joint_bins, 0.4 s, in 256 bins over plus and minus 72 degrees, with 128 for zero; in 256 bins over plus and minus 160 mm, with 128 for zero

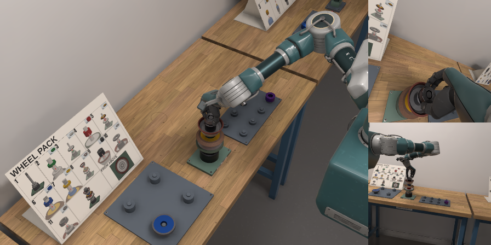R joints 94 44 -111 111 -132 78 -76, 555 -148 207, 0 0 -100, 90 -44 0, 33, tips 15 22 124, 24 70 125, 6 71 125, -10 40 61, -21 40 55. Torso joints 882. Base. Camera 32 709 1244, 41 -55 -73, -81 -58 -2

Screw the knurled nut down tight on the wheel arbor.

124 105 132 100 160 165 190 49 129 130 127 128 128 128 128 127 127 128 129 126 128 129 126 133 128 128 128
